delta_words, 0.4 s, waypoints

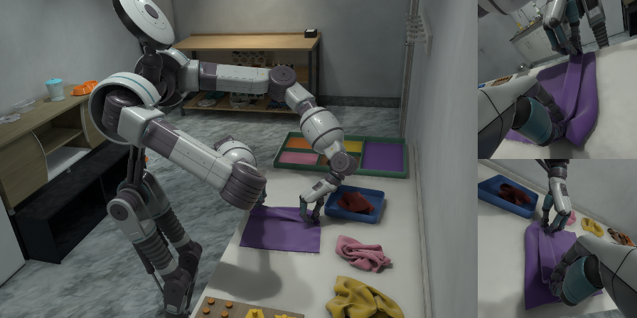R -3 960 1496, 2 100 -1, 71 -2 -70, 0, tips 22 51 151, 30 73 155, 5 69 153. L 214 997 1419, -3 100 -1, 95 3 32, 0, tips 22 -51 152, 31 -73 155, 5 -70 154. Base. Camera 1024, -3 45 89, 100 7 0

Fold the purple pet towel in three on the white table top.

R right 0 tipaway 0t503523490i499478491m501492496 L right 3 up 11 away 6 tipaway 0t503474489i498522491m502509496
